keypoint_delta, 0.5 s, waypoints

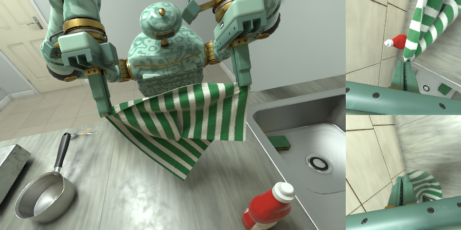R -164 183 233, 8 80 -59, -11 60 79, 3. L 113 180 264, 9 80 -59, -10 60 80, 3. Camera 1312, -10 69 72, 99 14 0

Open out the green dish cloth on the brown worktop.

R496474481502481482502490486 L504474482502491485503482480
